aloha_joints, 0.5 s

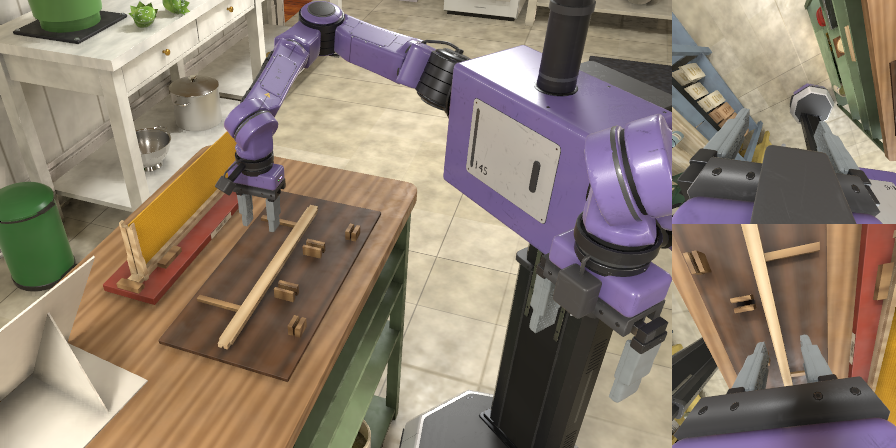R joints 116 66 59 113 68 96 -24, 462 -295 136, 0 0 -100, 63 -78 1, 46. L joints 157 68 53 95 51 152 141, 423 408 403, 0 0 -100, 0 -100 0, 94. Torso joints 815. Base. Camera 854 673 899, -40 -69 -60, -86 51 -2
[2.735, 1.186, 0.922, 1.654, 0.897, 2.646, 2.463, 1.00, 2.033, 1.154, 1.026, 1.975, 1.184, 1.671, -0.426, 0.48, 0.815, 0.000, 0.000, 0.000]

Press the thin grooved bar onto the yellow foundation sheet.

[2.736, 1.188, 0.922, 1.655, 0.897, 2.647, 2.462, 1.00, 1.873, 1.110, 0.989, 1.993, 1.149, 1.460, -0.259, 0.48, 0.815, 0.000, 0.000, 0.000]
